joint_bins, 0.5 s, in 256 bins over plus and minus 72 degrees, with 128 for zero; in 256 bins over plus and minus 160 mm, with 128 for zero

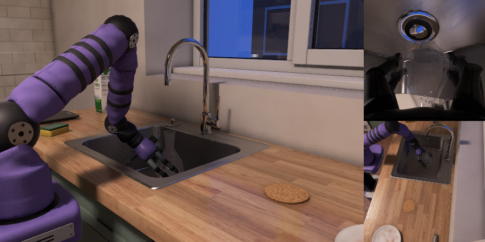R joints -7 53 28 114 -108 58 59, 592 125 815, 61 -35 -71, 50 87 0, 89, tips 19 -53 147, 18 52 147, -18 50 146, -18 -50 146. Torso joints 530. Camera -117 -720 1250, 66 72 -23, 74 -68 0

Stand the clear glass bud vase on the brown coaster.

128 125 129 129 130 127 126 150 128 128 128 128 128 128 128 128 128 128 128 128 128
